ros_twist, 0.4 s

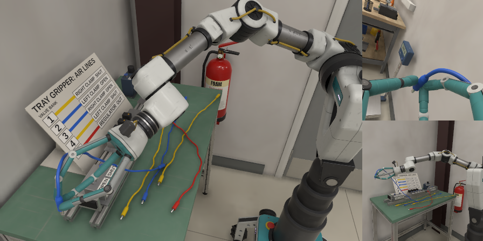R 626 508 306, 46 84 -29, 87 -49 -3, 6, tips 0 -14 198, 2 6 196, -5 5 198. Camera 330 738 740, 21 -76 -62, -96 -27 1

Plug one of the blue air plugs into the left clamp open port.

twist: {linear: {x: 0.000, y: 0.000, z: 0.000}, angular: {x: 0.00, y: 0.00, z: 0.00}}
gripper: {position: 0.015}
thumb: {thumb_x: 0.000, thumb_y: 0.000, thumb_z: 0.000}
index: {index_x: 0.000, index_y: 0.000, index_z: 0.000}
middle: {middle_x: 0.000, middle_y: 0.000, middle_z: 0.000}
